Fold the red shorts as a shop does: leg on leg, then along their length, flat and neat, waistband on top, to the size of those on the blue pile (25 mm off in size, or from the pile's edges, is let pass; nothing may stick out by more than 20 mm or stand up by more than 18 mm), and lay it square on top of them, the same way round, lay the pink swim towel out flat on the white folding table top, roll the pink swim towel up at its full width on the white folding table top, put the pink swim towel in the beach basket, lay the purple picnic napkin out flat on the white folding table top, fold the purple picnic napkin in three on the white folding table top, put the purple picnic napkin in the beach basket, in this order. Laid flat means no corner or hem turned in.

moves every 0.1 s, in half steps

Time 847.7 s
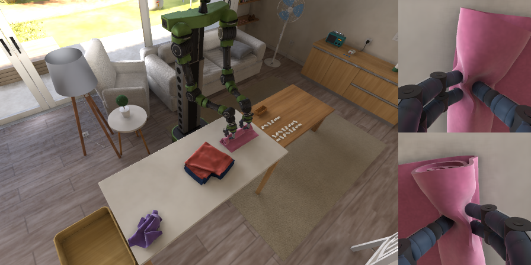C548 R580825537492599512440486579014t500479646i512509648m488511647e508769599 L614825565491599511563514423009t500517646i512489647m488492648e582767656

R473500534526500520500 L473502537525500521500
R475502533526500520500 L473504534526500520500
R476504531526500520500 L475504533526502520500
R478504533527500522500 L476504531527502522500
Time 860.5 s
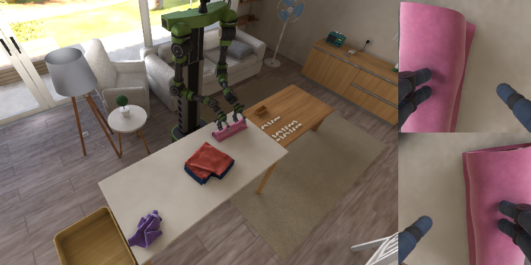C548 R572817546528589463447546571075t500453645i512546647m488545646e475772623 L608817572529588464556453431074t500546645i512455646m488455647e571773691

R519502482 L519504482
L516502488
hold
hold
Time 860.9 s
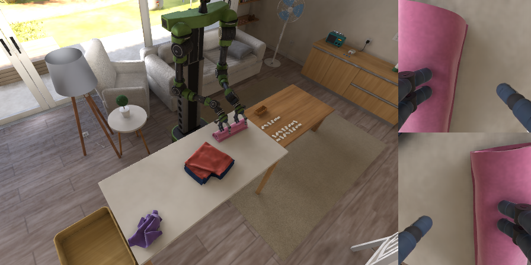C548 R574817543528589463447547571075t500453645i512546647m488545646e478772621 L610817570529589464556453432074t500546645i512455646m488455647e571773688

R506504501
L503504500
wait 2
R499492508
R492480516
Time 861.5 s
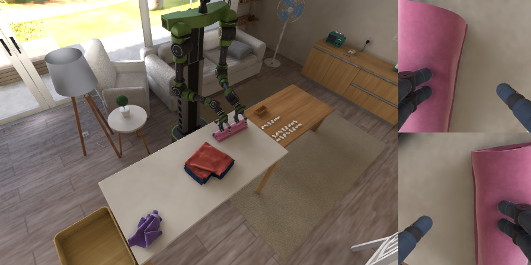C548 R574816543528588463447547571075t500453645i512546647m488545646e478772621 L610817570529588464556453432074t500546645i512455646m488455647e571773688

R479488532
R469508545
R471544544
R479570532
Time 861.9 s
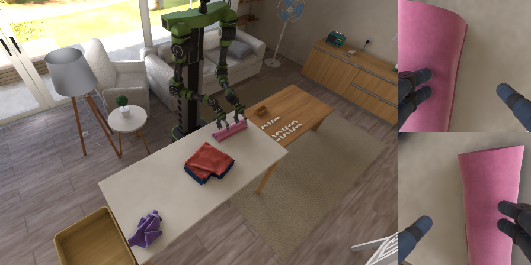C548 R570816549529588463447547571075t500453645i512546647m488545646e472772624 L610817570529588464556453432074t500546645i512455646m488455647e571773688

R494578515
R504570502 L503502500
R508546497 L499490506
R506526498 L492478516
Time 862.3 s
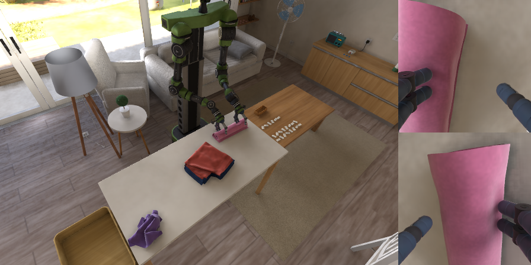C548 R569826550528588463447547571075t500453645i512546647m488545646e471772624 L610816570529588464556453432074t500546645i512455646m488455647e571773689

L481484530
L471506541
L473542539
L480568529
